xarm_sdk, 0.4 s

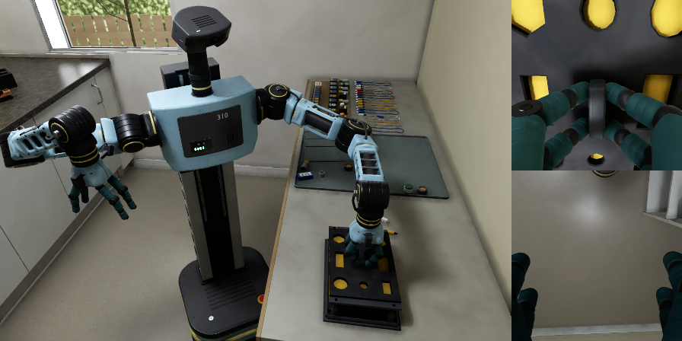R 329 -334 319, 0 0 -100, 57 82 0, 112, tips 19 -66 131, 19 66 131, -19 66 131, -19 -66 131. L 557 273 96, 0 0 -100, 50 87 0, 7, tips 18 12 130, 19 -11 131, -19 -11 130, -19 12 130. Base. Camera 1100 -206 881, -77 27 -58, 36 93 -5
right.set_servo_cartesian([329.1, -334.4, 319.0, 180.0, 0.1, 145.0])
right.set_gripper_position(850)
right.move_thumb(18.6, -65.9, 131.1)
right.move_index(18.6, 65.8, 131.2)
right.move_middle(-18.6, 65.8, 131.2)
right.move_ring(-18.6, -65.7, 131.2)
left.set_servo_cartesian([556.6, 272.6, 95.8, -179.7, -0.2, 150.1])
left.set_gripper_position(55)
left.move_thumb(18.4, 12.1, 129.7)
left.move_index(18.6, -11.3, 130.6)
left.move_middle(-18.6, -11.4, 130.1)
left.move_ring(-18.6, 12.0, 130.4)
base.move(0.0, 0.0, 0.0)

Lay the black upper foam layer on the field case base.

right.move_index(18.6, 65.7, 131.2)
right.move_middle(-18.6, 65.7, 131.2)
left.set_servo_cartesian([557.8, 272.2, 91.8, -179.8, 0.3, 149.6])
left.set_gripper_position(0)
left.move_thumb(18.0, -8.0, 119.6)
left.move_index(18.6, 20.8, 110.4)
left.move_middle(-18.6, 19.4, 109.4)
left.move_ring(-18.6, -18.1, 111.5)
base.move(0.1, -0.1, 0.0)
